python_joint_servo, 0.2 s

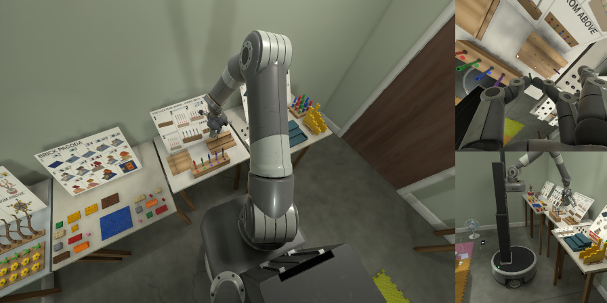R joints 19 48 21 103 -43 34 65, 629 -27 985, 10 -2 -99, 66 -75 8, 1, tips 0 -13 175, 30 98 175, 0 11 178, -30 105 172. Torso joints 948. Base. Head -20 58. Camera 5 133 1803, 50 -18 -85, -34 -94 0
arm.servo_j([0.332, 0.835, 0.368, 1.804, -0.755, 0.585, 1.130])
arm.gripper.move(0.001)
arm.move_thumb(0.000, -0.013, 0.175)
arm.move_index(0.030, 0.098, 0.175)
arm.move_middle(0.000, 0.011, 0.178)
arm.move_ring(-0.030, 0.105, 0.172)
torso.move(0.948)
base.move(0.000, 0.000, 0.000)
head.move(-0.347, 1.013)

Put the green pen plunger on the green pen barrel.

arm.servo_j([0.317, 0.797, 0.384, 1.859, -0.770, 0.579, 1.187])
arm.gripper.move(0.000)
arm.move_thumb(0.000, -0.007, 0.173)
arm.move_index(0.030, 0.098, 0.176)
arm.move_middle(0.000, 0.004, 0.174)
arm.move_ring(-0.030, 0.108, 0.170)
